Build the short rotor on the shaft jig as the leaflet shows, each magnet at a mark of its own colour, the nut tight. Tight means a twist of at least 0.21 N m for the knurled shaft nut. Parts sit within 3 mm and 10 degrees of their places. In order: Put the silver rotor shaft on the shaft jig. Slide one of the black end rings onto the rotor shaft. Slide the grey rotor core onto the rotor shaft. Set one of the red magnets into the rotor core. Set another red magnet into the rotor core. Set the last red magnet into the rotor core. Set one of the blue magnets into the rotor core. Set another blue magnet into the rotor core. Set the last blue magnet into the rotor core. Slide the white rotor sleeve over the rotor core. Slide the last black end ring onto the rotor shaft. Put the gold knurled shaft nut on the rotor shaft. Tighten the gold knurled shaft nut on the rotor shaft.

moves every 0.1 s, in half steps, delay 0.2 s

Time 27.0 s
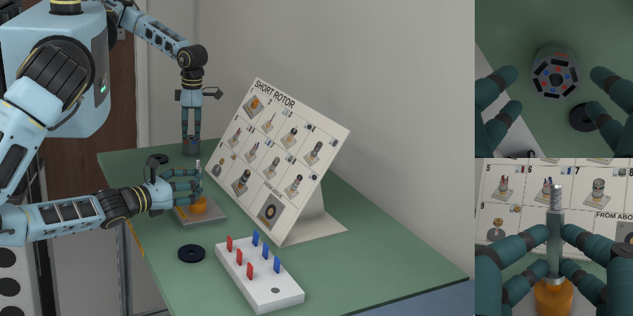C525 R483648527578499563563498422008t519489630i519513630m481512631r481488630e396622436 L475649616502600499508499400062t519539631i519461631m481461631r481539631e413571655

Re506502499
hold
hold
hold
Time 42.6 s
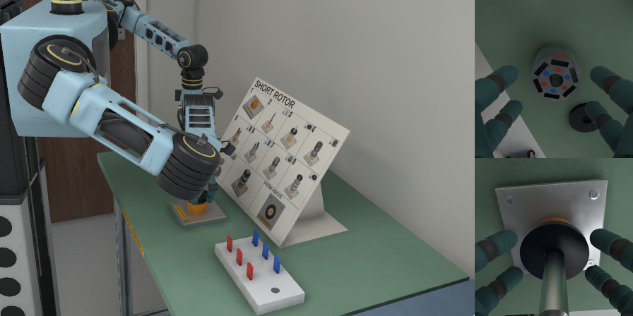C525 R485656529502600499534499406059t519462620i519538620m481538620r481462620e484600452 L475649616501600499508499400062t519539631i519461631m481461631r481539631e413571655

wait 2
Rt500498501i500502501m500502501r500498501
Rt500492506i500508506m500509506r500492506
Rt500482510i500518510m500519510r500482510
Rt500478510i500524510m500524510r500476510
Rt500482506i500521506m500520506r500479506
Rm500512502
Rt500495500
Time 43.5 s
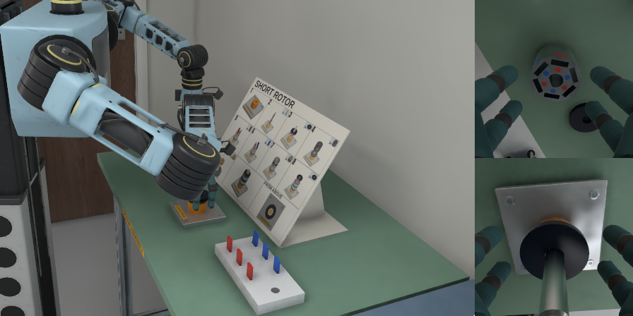C525 R485656529502600499534499406100t518441631i519558630m481558630r481442630e484600452 L475649616501600499508499400062t519539631i519461631m481461631r481539631e413571655

hold
hold
R500478498 L500510500
R500454496 L500520500
R500428496 L500530500
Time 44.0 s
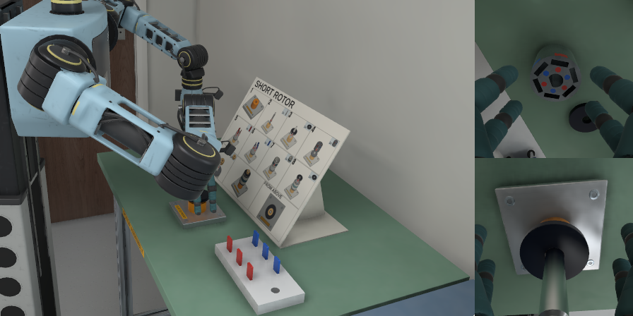C525 R485656529502600499534499406112t518434631i519566631m481566631r481434631e484599452 L475650616501600499508499400062t519539631i519461631m481461631r481539631e413571655

R500412496498500500500 L498532498
R499402494 L496530497
R503402490t500506500i500494500m500494500r500506500e522440497 L498526496t500494500i500506500m500506500r500494500
R512416462500498502500t500512500i500488500m500488500r500512500e510440469 L498516496t500488500i500512500m500512500r500488500
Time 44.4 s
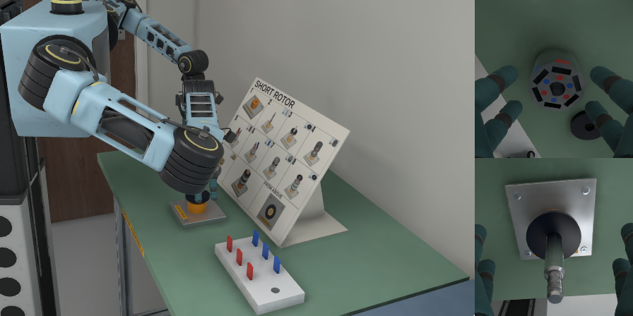C525 R485644528503600499534498406112t518434631i519566631m481566631r481434631e487594452 L475655616501600499508499400062t519539631i519461631m481461631r481539631e415572656

R522436433500496502500t500511500m500488500 Lt500488500
R530466402t500511500i500489500m500489500r500511500 Lt500488500i500512500m500512500r500488500
R534492383500496502500t500511500i500489500m500489500r500511500 Lt500496499i500506499m500506499r500494499
R536520379500496502500t500511500i500489500m500489500r500511500 Lt500488496i500519494m500519494r500481494
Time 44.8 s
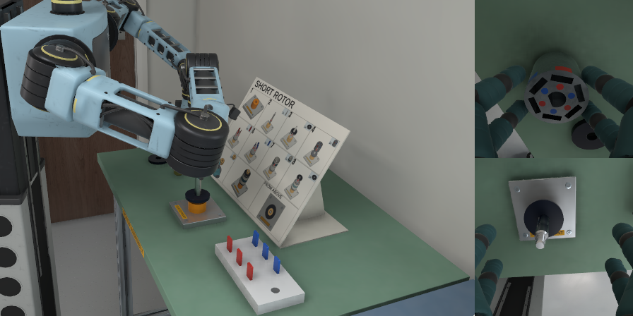C525 R488630521502600500535499407094t518445632i519556631m481555631r481444631e486585443 L475658616501600499508499400042t519529631i519471631m481471631r481530632e416573656

R534540381500496502500t500510500i500489500m500489500r500511500 Lt500484494i500526490m500526490r500475490
R533554391500496502500t500511500i500489500m500489500r500511500 L498492500i500525491r500476491
R532562399498496500500t500511500i500489500m500489500r500511500 L498484498
R529566408498496500500t500511500i500489500m500489500r500511500 L500472498t499484496i500525491m500525491r500475491
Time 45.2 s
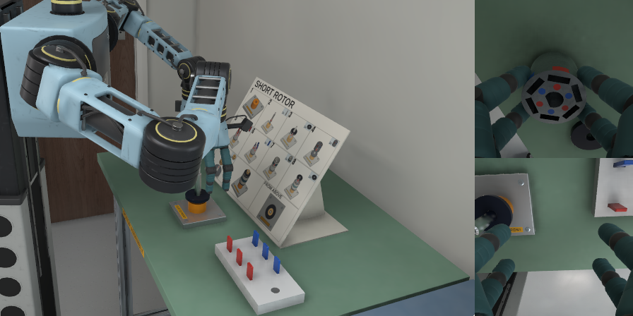C525 R494634501501600501538500407069t519458632i519544632m481543631r481456631e475585425 L475658616501600499508499400037t519527630i519474631m481474631r481527631e415573656

R526564416498496498500t500512500i500489500m500488500r500512500 L502464496t499482494i500529488m500529488r500472488
R518558435t500505500i500488500m500489500r500512500 L502460496t499480493i500532486m500532486r500468486
R511546456500498498500t500506499i500495499m500494499r500505499 L500460496t500478492i500534485m500534485r500467485
R504528479t500502499i500497499m500498499r500502499 L500472498
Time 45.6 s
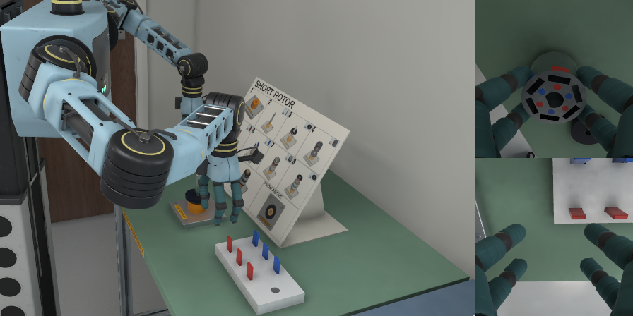C525 R500645486501600500540500408043t519472632i519531632m481530632r481469632e466585416 L475654616502600499508499400037t519527630i519474631m481474631r481526631e414572656

Rt500506498i500494498m500493498r500506498
R498502498t500502500i500497500m500498500r500503500 L498494498
Rt500504500i500493499m500493499r500507499
Rt500499501i500501501m500501501r500499501
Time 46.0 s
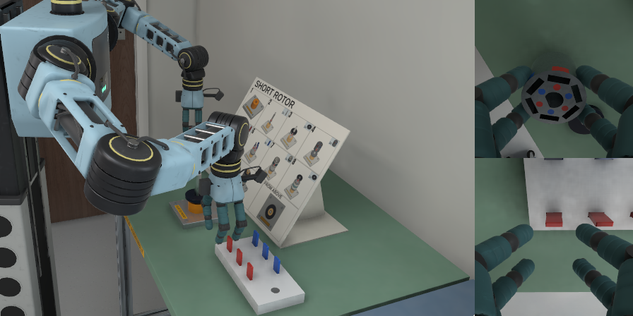C525 R501650482501600500540500409032t519476630i519525630m481524630r481475630e464586415 L475650616501600499508499400036t520526630i519474631m481474631r481526631e413571656

Ri500501501r500499501
hold
Ri500501500r500499500 L499492490500496500500
L501486474500488500500
L504478451500476500500
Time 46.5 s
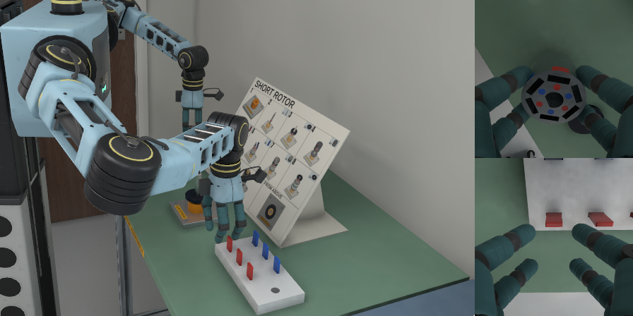C525 R501650482501600500540500409031t519476631i519524631m481523631r481476631e464586415 L475650616501600499508499400036t520526630i519474631m481474631r481526631e413571656

L508472431500464500500
L510466414500456500500t499480493i501534484
L509464406500452500500
L509462404500452500500
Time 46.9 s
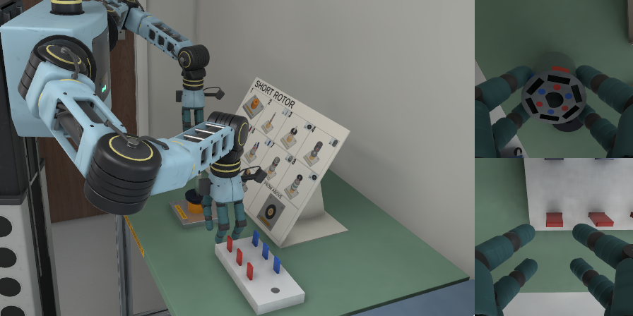C525 R501650482501600500540499409031t519476631i519524631m481524631r481476631e464586415 L477647607501600500523499403036t520526630i519474631m481474631r481526631e420573655

R498500498 L507464405500452500500e588512481
L505462405500452500500e595506472
L504462403500452500500e597504468
L504460403500452500500e598506460
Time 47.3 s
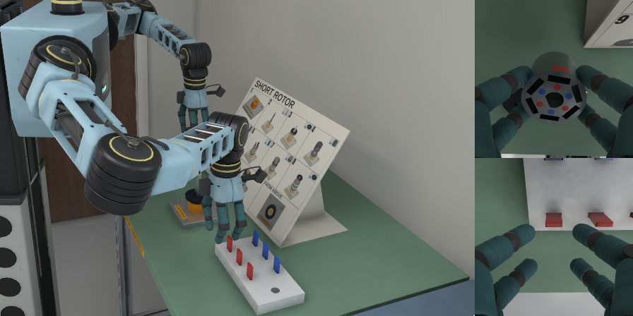C525 R501650482501600500540499409031t519476631i519524631m481524631r481476631e464586415 L479641591501600500550500414036t520526630i519474631m481474631r481526631e435575653

L504460403498452500500e597506450
L505460405498452500500e594500444
L507460405498452500500e591496439
L509462406500452500500
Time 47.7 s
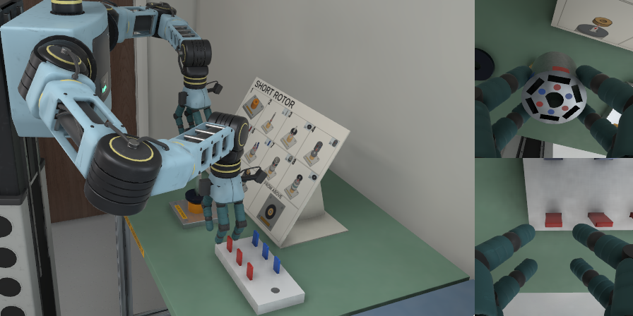C525 R501650482501600500540499409031t519476631i519524631m481524631r481476631e464586415 L481635575501600501573500432036t520526630i519474631m481474631r481526631e452576645

L509462406500452500500i501534484m501533484r501467485
L511464408500450500500t498480493i501534484m501533484r501467485
L511464406498450500500i501534484m501533484r501467485
L511464406498452500500i501534485m501533485r501467486
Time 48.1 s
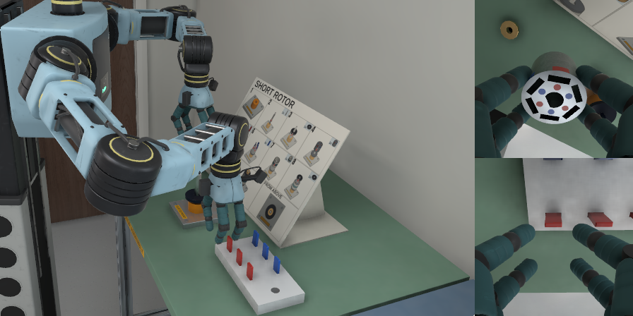C525 R501650482501600500540500409031t519476631i519524631m481524631r481476631e464586415 L483629559500600502589501455036t520526630i519474631m481474631r481526631e467575632

L509464406498452500500i501533485m501533485r501467486
L507470407500454500500i501533485m501533485r501467486
L507478408500454500500i501533485m501533485r501467486
L507490421500460498500i501533485m501533485r502467486
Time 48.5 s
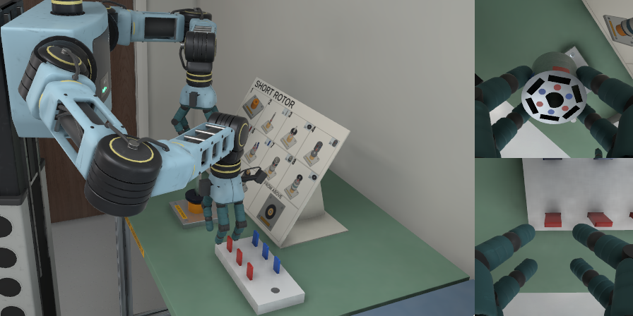C525 R501650482501600500540500409031t519476631i519524631m481524631r481476631e464586415 L485624543499600501599501484036t519526630i519474631m481474631r481526631e478574617

L503500441498468498500i502533485m502533485r502467486
L500506464498480498500i502533485m502533485r502467486
L498504484i502533485m502533485r502467486
Li502533485m502533485r502467486
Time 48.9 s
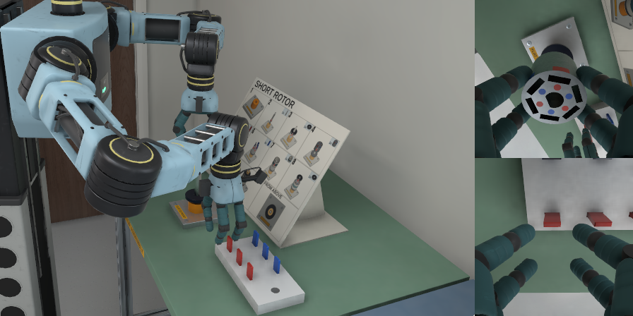C525 R501650481501600500540500409031t519476631i519524631m481524631r481476631e464586415 L486623530499600502600501506036t519526630i519474631m481474631r481526631e482574605

Li502534485m502533485r502467486
Li502534485m502533485r502467486
Li502533485m502533485r502467486
Li502533485m502533485r502467486
